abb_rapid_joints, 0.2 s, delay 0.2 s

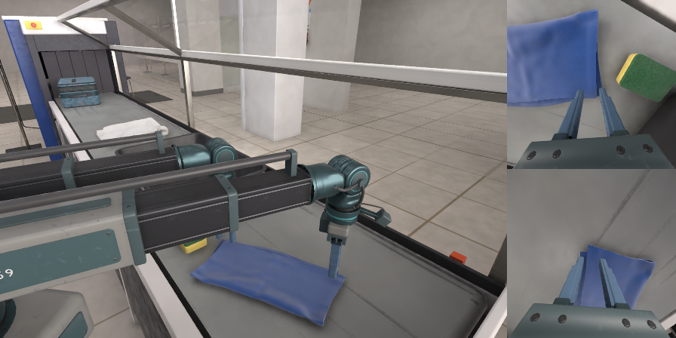R joints 59 123 123 0 -90 -133, 388 -724 40, 0 0 -100, -96 28 0, 30. L joints -56 171 172 0 -90 40, 466 -449 41, 0 0 -100, 28 96 0, 30. Torso joints 541. Camera -139 -611 529, 90 13 -42, 13 -99 -1
T_ROB_R: MoveAbsJ [58.6,123.5,122.8,0.0,-89.7,-132.5], vmax, fine, tool0;
T_ROB_R: g_MoveTo 30.2;
T_ROB_L: MoveAbsJ [-56.1,171.0,171.8,0.0,-89.6,39.9], vmax, fine, tool0;
T_ROB_L: g_MoveTo 30.3;
Set_torso [540.5];

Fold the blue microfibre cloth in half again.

Set_torso [520.9];
